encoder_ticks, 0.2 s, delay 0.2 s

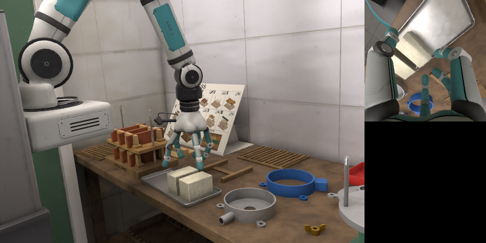R joints 19 27 132 8 22 -12, 415 -109 100, 0 6 -100, 97 -25 -1, 80, tips 0 -91 146, 42 -14 147, 15 20 146, -17 23 146, -112 -36 129. Torso joints 754. Base. Camera -241 -822 423, 65 73 -21, 73 -67 -9
2266,2360,3551,2141,2295,1908,80,0,-91,146,42,-14,147,15,20,146,-17,23,146,-112,-36,129,754,0,0,2048

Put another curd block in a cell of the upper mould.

2275,2378,3553,2145,2276,1883,80,0,-90,146,41,-14,147,14,20,146,-16,22,146,-111,-36,130,754,0,0,2048
